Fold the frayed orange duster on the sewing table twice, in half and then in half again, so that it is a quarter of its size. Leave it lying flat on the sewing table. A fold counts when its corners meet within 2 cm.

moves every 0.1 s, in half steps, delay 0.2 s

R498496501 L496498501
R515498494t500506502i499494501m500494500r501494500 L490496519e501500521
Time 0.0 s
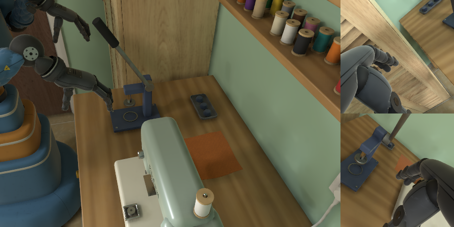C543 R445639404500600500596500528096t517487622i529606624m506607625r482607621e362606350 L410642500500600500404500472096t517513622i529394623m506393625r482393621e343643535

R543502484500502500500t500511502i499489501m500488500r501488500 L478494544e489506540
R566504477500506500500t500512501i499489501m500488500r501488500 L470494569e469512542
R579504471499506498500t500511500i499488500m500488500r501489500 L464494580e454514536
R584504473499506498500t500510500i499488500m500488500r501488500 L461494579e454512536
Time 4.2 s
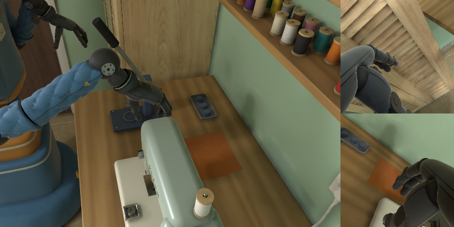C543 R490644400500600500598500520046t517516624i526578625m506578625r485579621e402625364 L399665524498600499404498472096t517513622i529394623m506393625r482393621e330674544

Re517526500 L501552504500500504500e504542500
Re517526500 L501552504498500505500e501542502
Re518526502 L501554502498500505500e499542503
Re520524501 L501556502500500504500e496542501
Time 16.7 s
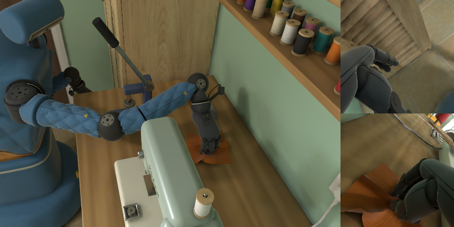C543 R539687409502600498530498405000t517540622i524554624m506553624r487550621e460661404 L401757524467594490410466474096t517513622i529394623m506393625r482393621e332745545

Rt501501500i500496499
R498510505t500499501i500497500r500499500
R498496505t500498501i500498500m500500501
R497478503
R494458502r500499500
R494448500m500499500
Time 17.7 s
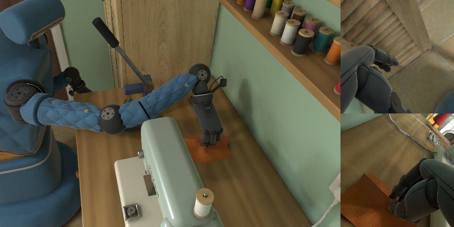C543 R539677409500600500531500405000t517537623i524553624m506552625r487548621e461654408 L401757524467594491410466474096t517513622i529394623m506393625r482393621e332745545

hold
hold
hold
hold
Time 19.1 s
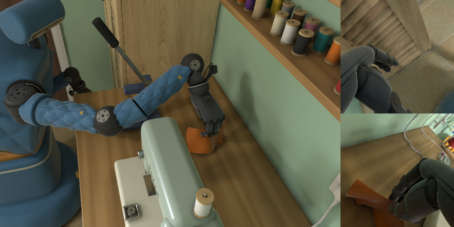C543 R538669414500600500559500420000t516536623i524553624m506552624r487548621e458654402 L401757524467594490410466474096t517513622i529394623m506393625r482393621e332745545

R487486535501468502500
R488488536500468500500
R487488533502472499500
R489488528502476499500
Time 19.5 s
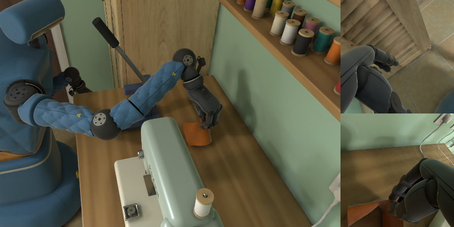C543 R536667421500600499577500437000t516536623i524552624m506552624r487548621e457654398 L401757524467594490410466474096t517513622i529394623m506393625r482393621e332744545

R493492515500486500500
hold
R496496501
hold
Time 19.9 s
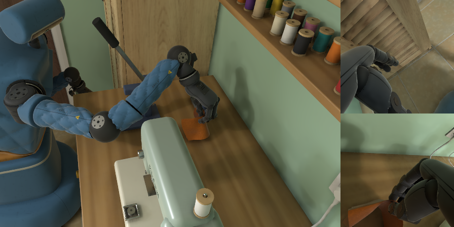C543 R534666425500600500584500446000t516536623i524553624m506552624r487548621e457654397 L401757524467594490410466474096t517513622i529394623m506393625r482393621e332744545

hold
hold
hold
hold
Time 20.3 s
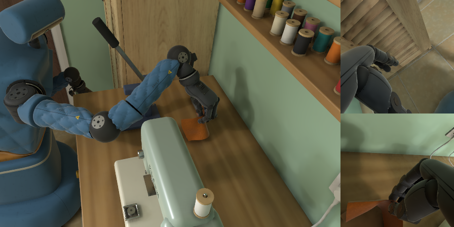C543 R534666425500600500584500446000t516536623i524553624m506552624r487548621e457654397 L401757524467594490410466474096t517513622i529394623m506393625r482393621e332744545

hold
hold
hold
hold
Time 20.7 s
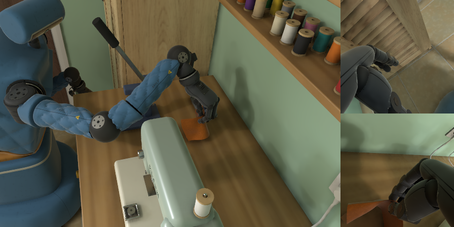C543 R534666425500600500584500446000t516536623i524553624m506552624r487548621e457654397 L401757524467594490410466474096t517513622i529394623m506393625r482393621e332744545

hold
hold
R489494511506496511500
R478492521512494521500
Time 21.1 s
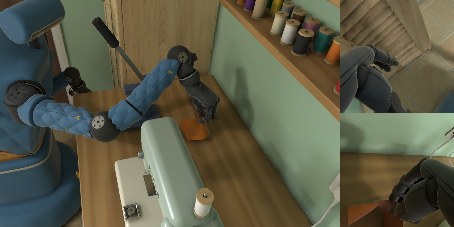C543 R534666425500600500584500446000t516536623i524553624m506552624r487548621e457654397 L401757524467594490410466474096t517513622i529394623m506393625r482393621e332744545

R471490526515496524500
R471494526516496526500
R475498524516496526500e505480524
R478502521515496524500e503480520
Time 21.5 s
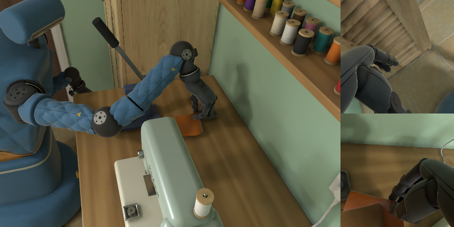C543 R529665430482598511584521450000t516536623i524553624m506552624r487548621e458652402 L401757524467594490410466474096t517513622i529394623m506393625r482393621e332744545

R488516509509498514500e503498507
R501530497501498504500
R515528484497500497500
R523516476495500491500
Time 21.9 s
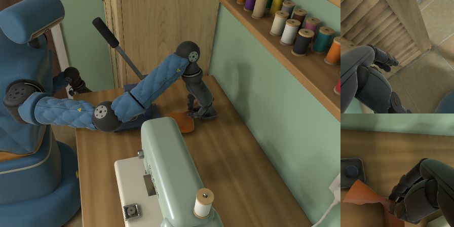C543 R526669432471594517582534454000t516536623i524552624m506552624r487548621e458651403 L401757524467594490410466474096t517513622i529394623m506393625r482393621e332744545

R528508472493500488500
R530506472493500486500
R530510472493500486500
R526516473492500484500
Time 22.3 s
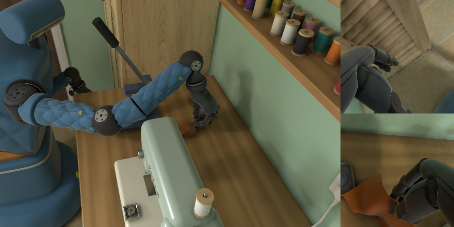C543 R533672426478597512584525452000t516536623i524552624m506552624r487548621e458652401 L401757524467594490410466474096t517513622i529394623m506393625r482393621e332744545

R524520474492500484500
R525522476489500483500
R524526478489500483500
R520530480492500484500
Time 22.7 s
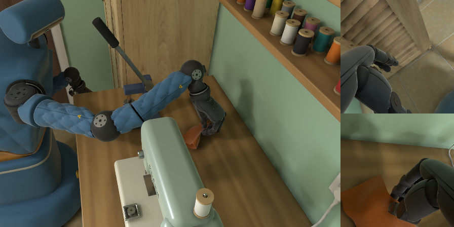C543 R540677420490599506586512451000t516536623i524552624m506552624r487548621e457656398 L401757524467594490410466474096t517513622i529394623m506393625r482393621e332744545

R517530483493500488500
R513526484495500491500
R508514493
R501502497499500498500
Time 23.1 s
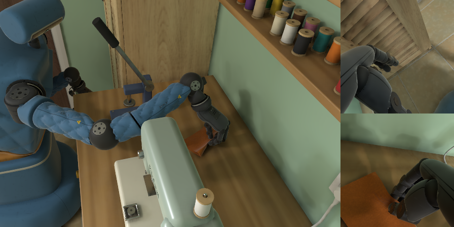C543 R545685416499600500587501451000t516536623i524552624m506552624r487548621e456661395 L401757524467594490410466474096t517513622i529394623m506393625r482393621e332744545

hold
hold
R501496497500496500500
R504496492500492500500
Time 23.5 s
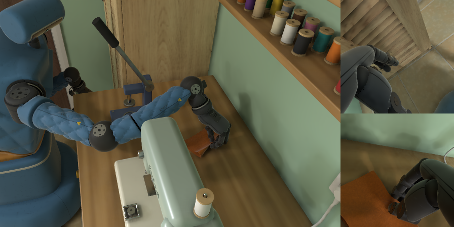C543 R546685415500600500587500451000t516536623i524553624m506552624r487548621e456661394 L401757524467594490410466474096t517513622i529394623m506393625r482393621e332744545

R505496490500488500500
R507496491499486498500
R507496491499488498500
R504496492500490500500
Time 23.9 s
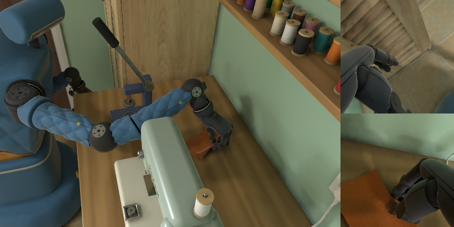C543 R547685413500600500591500458000t516536623i524553624m506552624r487548621e456661394 L401757524467594490410466474096t517513622i529394623m506393625r482393621e332744545

R501496497500494500500
hold
hold
hold
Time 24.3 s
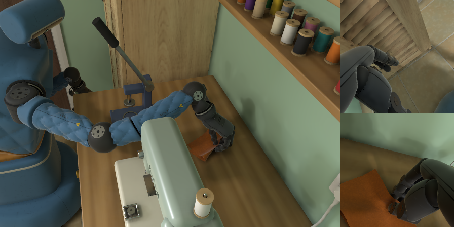C543 R549685412500600500593500463000t516536623i524553624m506552624r487548621e455661393 L401757524467594490410466474096t517513622i529394623m506393625r482393621e332744545

R498496501t500496501i500504501m500505501r500505501
R502496499t500480503i502522504m500518503r498523504
R504494499t500464502i504541502m500537502r496542503
R504492499500498500500t501463499i504542499m500538500r496542500
R501488497t500473497
